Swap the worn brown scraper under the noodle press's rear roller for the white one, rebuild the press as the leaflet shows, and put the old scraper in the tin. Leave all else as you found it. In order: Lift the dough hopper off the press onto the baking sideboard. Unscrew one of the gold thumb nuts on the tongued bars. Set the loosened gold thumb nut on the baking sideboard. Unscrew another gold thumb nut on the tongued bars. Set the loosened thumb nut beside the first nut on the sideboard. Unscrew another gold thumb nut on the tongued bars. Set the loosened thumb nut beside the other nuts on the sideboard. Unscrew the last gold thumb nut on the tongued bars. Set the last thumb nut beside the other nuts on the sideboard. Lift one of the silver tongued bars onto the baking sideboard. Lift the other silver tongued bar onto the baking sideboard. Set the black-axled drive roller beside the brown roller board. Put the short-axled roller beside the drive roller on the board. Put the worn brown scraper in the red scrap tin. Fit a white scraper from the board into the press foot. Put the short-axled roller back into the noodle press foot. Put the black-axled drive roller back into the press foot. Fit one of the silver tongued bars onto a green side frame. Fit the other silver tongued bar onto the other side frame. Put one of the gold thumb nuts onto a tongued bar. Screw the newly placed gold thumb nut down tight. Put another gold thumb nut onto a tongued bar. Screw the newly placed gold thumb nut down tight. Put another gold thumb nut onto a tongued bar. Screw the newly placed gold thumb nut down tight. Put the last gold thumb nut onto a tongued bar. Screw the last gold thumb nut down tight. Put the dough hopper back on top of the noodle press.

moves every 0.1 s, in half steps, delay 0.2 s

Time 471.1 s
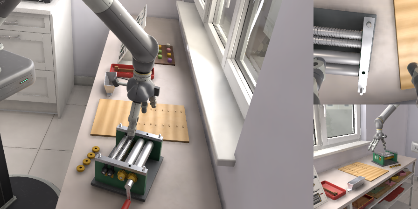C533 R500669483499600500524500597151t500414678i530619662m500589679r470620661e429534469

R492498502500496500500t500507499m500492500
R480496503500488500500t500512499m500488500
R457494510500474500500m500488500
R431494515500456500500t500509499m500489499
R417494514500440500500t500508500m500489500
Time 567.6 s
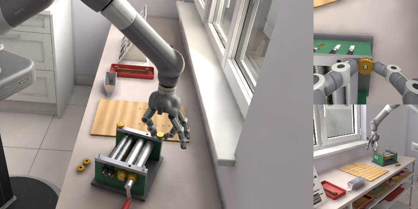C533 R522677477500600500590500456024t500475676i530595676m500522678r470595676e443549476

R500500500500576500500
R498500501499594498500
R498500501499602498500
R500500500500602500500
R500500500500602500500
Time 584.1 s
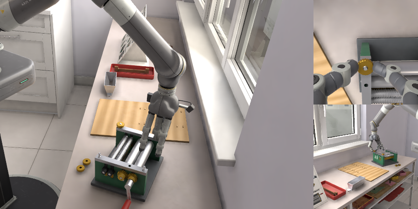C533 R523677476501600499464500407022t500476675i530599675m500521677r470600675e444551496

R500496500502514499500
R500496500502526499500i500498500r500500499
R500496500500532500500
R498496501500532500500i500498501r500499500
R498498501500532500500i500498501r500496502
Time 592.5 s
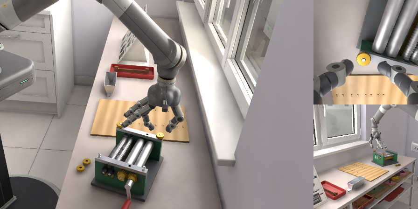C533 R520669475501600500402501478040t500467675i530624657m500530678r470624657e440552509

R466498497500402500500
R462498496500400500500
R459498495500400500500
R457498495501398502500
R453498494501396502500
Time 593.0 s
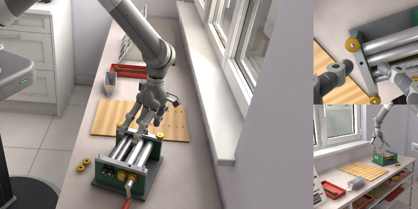C533 R510668475501600500463501407040t500467675i530624657m500530678r470624657e434541498

R453498494500396500500
R451498495500396500500
R451500495500396500500
R452500492500396500500
R452498492501396502500
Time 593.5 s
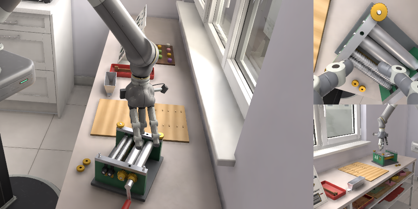C533 R498668474501600501552500414040t500467675i530624657m500530678r470624657e426531487

R453498494501396502500
R455498496500398500500
R457500495500398500500
R455502494501398502500
R450504493501398502500
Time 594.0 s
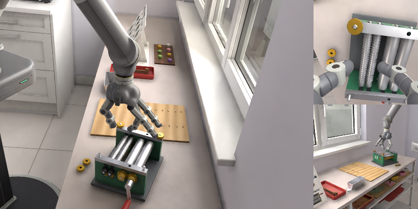C533 R484668472501600501600499498040t500467675i530624657m500530678r470624657e418525476

R448502493500396500500
R447504494500396500500
R444506492500396500500
R447508494500396500500
R450508493498396501500
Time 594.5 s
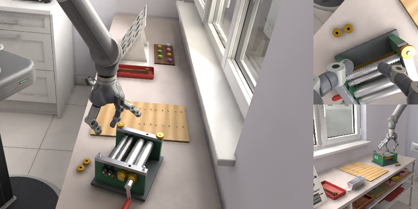C533 R470669469500600501554499584040t500467675i530624657m500530678r470624657e409521468

R455510494499398502500
R459512495501402502500
R467514494500406500500
R476516496500408500500
R485524500500412500500
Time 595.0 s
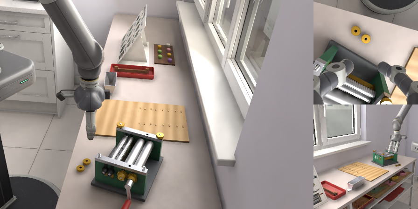C533 R458672467500600500460500592040t500467675i530624657m500530678r470624657e404520461

R494538500500416500500
R498568501500424500500
R501594502500434500500e584554479
R502598501500460500500
R501588502500482500500
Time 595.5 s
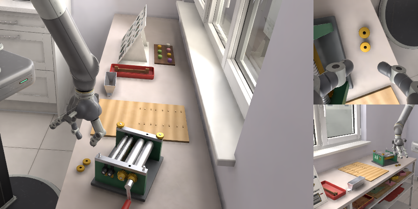C533 R457688467500600500407500537040t500467675i530624657m500530678r470624657e416529452

R498562501
R499538498
R501516498498502499500
R499504498
hold
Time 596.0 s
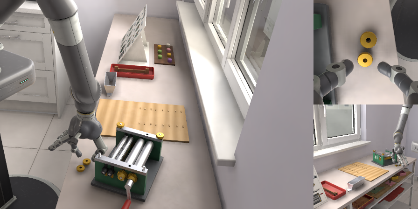C533 R457703467500600500404500529040t500467675i530624657m500530678r470624657e430539455

hold
R501510498t500499500
R501520496t500503500i500499501m500494499r500498502
R501516498t500501500i500501500m500499500r500501500
Rt500505499i500498502m500491498r500498502
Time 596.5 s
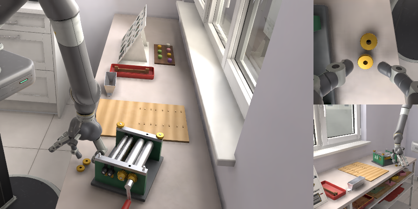C533 R457705466500600500405500530039t500467675i530624657m500530678r470624657e432541456

Rt500499501i500500499m500503501r500500499
Rm500503501
Rt500498501i500504496r500505496
R500502500i500505496r500505496
R498504501
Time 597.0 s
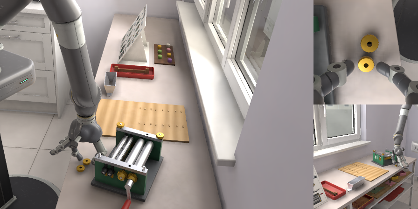C533 R457706466500600499405500530038t500468676i530621661m500529678r470621660e432541457

R500506500
R501506502i500501499
R501504502
R498504501
R498504501
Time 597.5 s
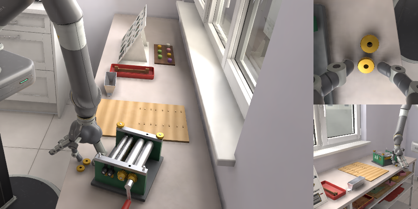C533 R457707467500600499405500530038t500468676i530625657m500530678r470625657e433542457

R500500500
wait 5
Rt500501500m500499500
Rt500505500m500495500
hold
Rt500505500m500495500
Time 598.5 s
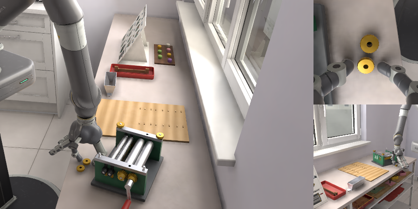C533 R457707467500600499405500530037t500469676i530625657m500529678r470625657e434542458

Rt500505500m500495500
Rt500505500m500495500
Rt500502500m500499500
Rt500503499i500499501m500494498r500499501
Rt500507498i500495504m500488496r500495504
Rt500509496i500493506m500484494r500492506
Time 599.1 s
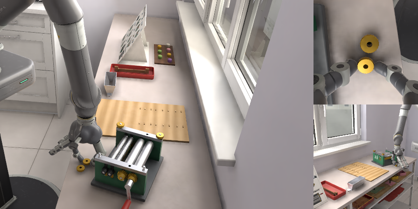C533 R457707467500600499405500530027t500474676i530625657m500524679r470625657e434542458

Ri500493506r500493506
Rt500511497i500492506m500485495r500492506
Rt500509498i500492506m500487496r500492506
Rt500506499i500492506m500492498r500492506
Rt500504499i500492505m500493498r500492505
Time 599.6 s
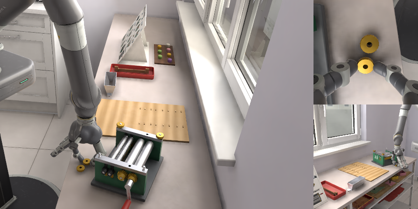C533 R457708467500600499405500530025t500475675i530615665m500522678r470615665e434542458

R500496500i500496503
R499488498i500499500r500497502
R498486499i500499500r500497501
Ri500501499
Ri500498501r500498501
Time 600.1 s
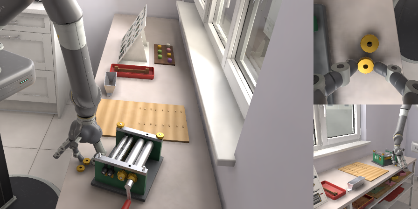C533 R457706466500600499405500530026t500474676i530608670m500523678r470606671e432541457

Ri500496502r500499501
hold
R500492500
R502480499
R500460500
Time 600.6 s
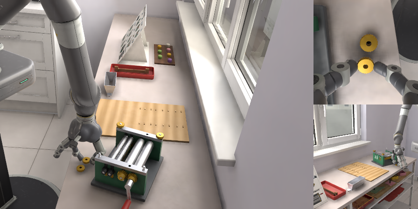C533 R457705467500600499405500530026t500474676i530604672m500523678r470603673e431540456

R500436500
R500422500t500505498i500499501m500492497
R499420498t500506498i500496502m500490497r500498501
R506422492500506500500t500507498i500495503m500489496r500497501
R513420486501514502500t500508498i500495502m500487496r500496502
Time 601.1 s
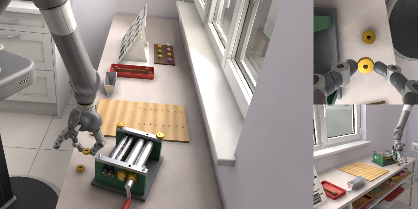C533 R457687466500600499405501530025t500474676i530602673m500523678r470602673e415529452

R518430481502516501500t500509497i500495502m500486495r500496502
R524448475502514499500t500510497m500485495r500495502
R539464469500512500500i500498501
R555472464501510502500
R566478459501510502500
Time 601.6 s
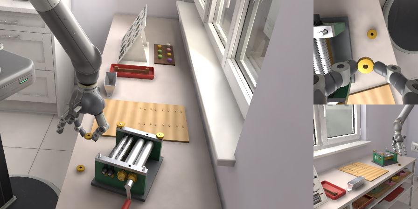C533 R462671461501600499409501541025t500475676i530596676m500523678r470596676e403523451

R573482455500510500500t500508498i500499500m500487496
R575486455500508500500t500505498m500491497
R575492455500508500500t500504499i500503499m500493498r500503499
R572496453499510498500i500505498r500505498
R570500452499510498500i500506498r500506497
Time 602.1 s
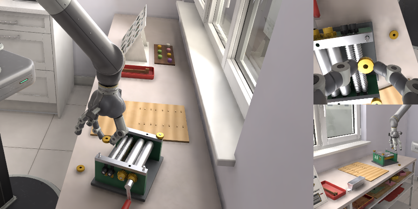C533 R481666450499600500413499549025t500474676i530594676m500523678r470595676e411530444

R570502452499510498500i500504498
R572504451498510499500
R567508457498508499500
R559510467499506498500t500506498
R543516476t500507498i500498501m500491497r500498501
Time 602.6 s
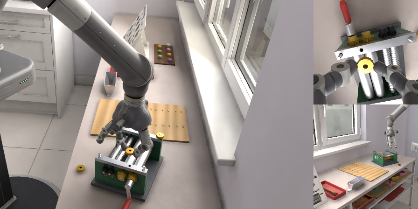C533 R501667437499600500418499557025t500474676i530601673m500523678r470601673e422541438

R526524489t500505499i500499500m500493498r500499501
R512520497m500492498
Rr500501500
Rt500505498i500502499m500493498r500501499
hold
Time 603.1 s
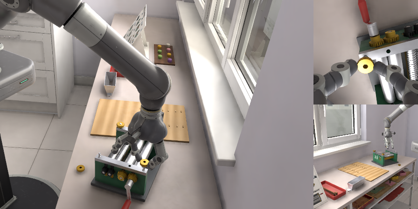C533 R509672433499600500419500558026t500474676i530600673m500523678r470601674e427547436

Rr500501499
R500500500
R498502501
R499506502
R500506500
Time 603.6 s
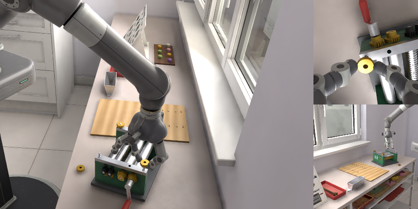C533 R509672433500600500419500558025t500474676i530601673m500523678r470601673e427547436

R500506500
R500506500
R498506501
R500506500
R500506500
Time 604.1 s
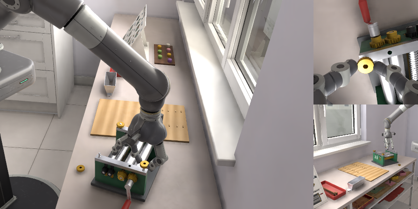C533 R509673433500600500419500558025t500474676i530601673m500523678r470601673e427548436

R500506500
R498506501
R498506501
R500506500
R500506500
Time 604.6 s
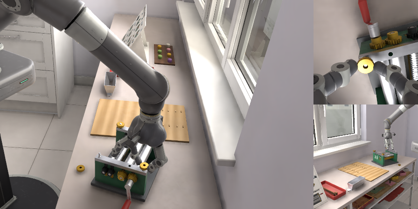C533 R509675433500600500419500558025t500474676i530601673m500523678r470601673e428549436

R500500500t500506498m500491497
Ri500498501r500498501
R500500500i500496502r500496502
Ri500495503r500495503
Ri500495502r500495502
hold
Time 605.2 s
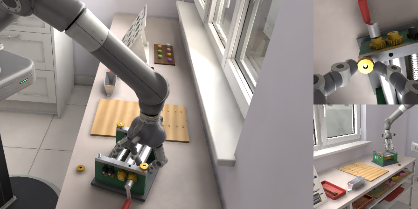C533 R509676433500600500419500558025t500474676i530598674m500523678r470598674e428549436

R500500500500504500500t500505499m500493498
R500500500500536500500i500503499r500503499
R500500500500578500500i500505498r500505498
R500500500500598500500t500506498m500491497
R498500501500602500500t500507498i500501500m500490497r500501500
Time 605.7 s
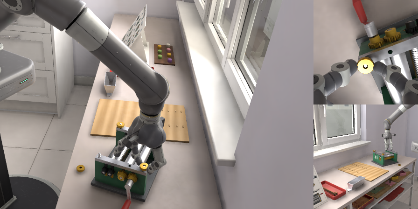C533 R509675433500600500440500580025t500474676i530598675m500522678r470598675e429548438

R498500501500602500500t500508498i500498501m500489497r500498501
R500498500500604500500t500509497i500496502m500488496r500496502
R500498500500602500500t500510497m500487496
R500500500500602500500m500486495
R498498501501602502500i500498501r500498501
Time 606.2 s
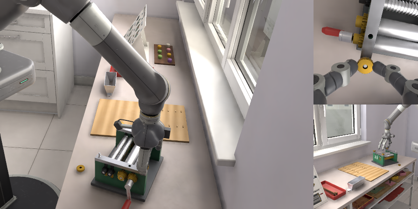C533 R509676433500600500534500594023t500475676i530596675m500521678r470596675e432546446

R498498501501602502500
R500500500500602500500
R500498500500602500500
R498498501500602500500
R501500502500602500500
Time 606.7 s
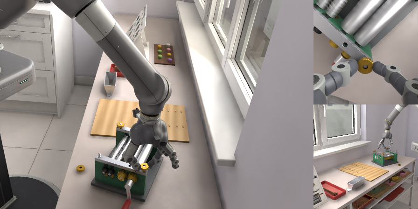C533 R509676433500600501597500523023t500475676i530595676m500521678r470595676e435545455

R500498500500602500500
R500498500500600500500
R501500502500580500500
R501502502500554500500
R501502502500558500500
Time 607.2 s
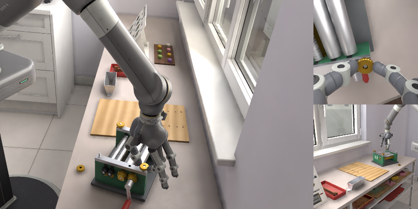C533 R509676434500600501577500436023t500475676i530595676m500521678r470595676e438545464

R501500502500582500500
R501500502500594500500
R500500500500596500500
R500500500500598500500
R500502500498598501500
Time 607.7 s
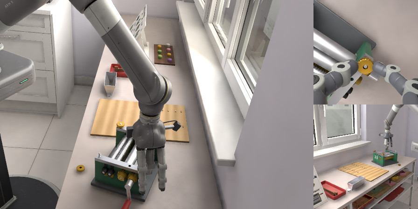C533 R509676433501600501500501400023t500475676i530595676m500521678r470595676e440546471

R501500502500598500500
R501500502500598500500
R500502500500598500500
R500500500500598500500
R500500500500596500500
